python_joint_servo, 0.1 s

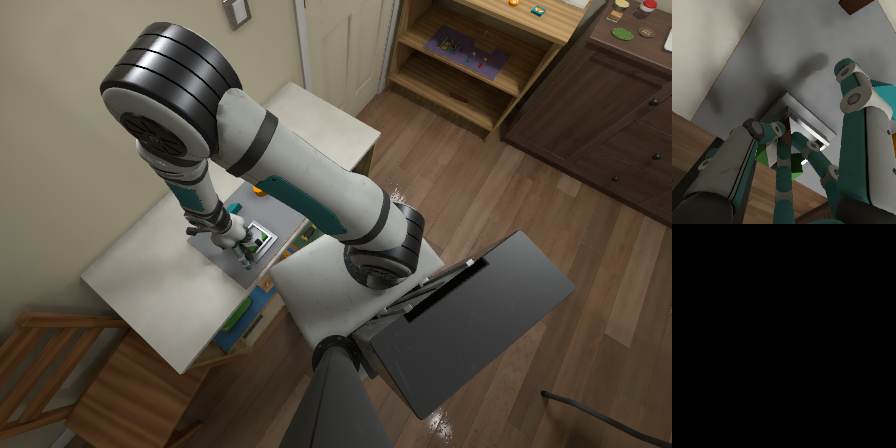R joints -40 40 122 -4 18 127, 382 268 63, 1 -2 -100, 13 -99 2, 10, tips 0 -11 146, 89 -29 145, 9 12 146, -7 10 147, -90 -29 145. Torso joints 756. Camera -11 158 895, 30 -20 -93, -55 -83 0
arm.servo_j([-0.706, 0.697, 2.135, -0.069, 0.308, 2.208])
arm.gripper.move(0.010)
arm.move_thumb(0.000, -0.011, 0.146)
arm.move_index(0.089, -0.029, 0.145)
arm.move_middle(0.009, 0.012, 0.146)
arm.move_ring(-0.007, 0.010, 0.147)
arm.move_little(-0.090, -0.029, 0.145)
torso.move(0.756)

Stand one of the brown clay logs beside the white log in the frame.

arm.servo_j([-0.709, 0.706, 2.130, -0.070, 0.303, 2.212])
arm.gripper.move(0.000)
arm.move_thumb(0.000, -0.003, 0.142)
arm.move_index(0.090, -0.029, 0.145)
arm.move_middle(0.002, 0.005, 0.141)
arm.move_ring(-0.002, 0.005, 0.142)
arm.move_little(-0.089, -0.029, 0.145)
